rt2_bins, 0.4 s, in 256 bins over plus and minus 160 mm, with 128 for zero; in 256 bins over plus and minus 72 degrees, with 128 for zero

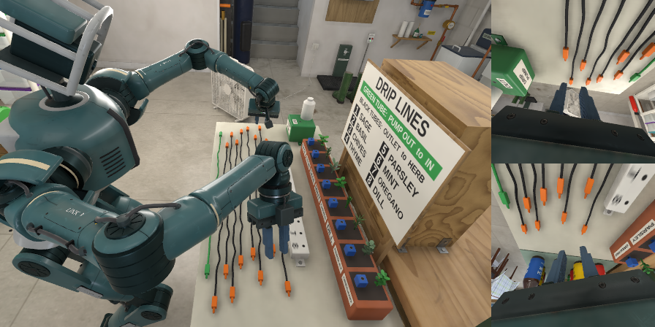R 529 -250 921, 10 -44 -89, 90 42 -11, 27. L 532 340 894, 3 52 -85, -100 7 2, 25. Base. Camera 429 -582 1435, 4 77 -64, 100 -1 6

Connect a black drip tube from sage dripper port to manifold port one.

0 151 119 106 121 119 102 204 142 118 116 133 127 135 208 128 128 128
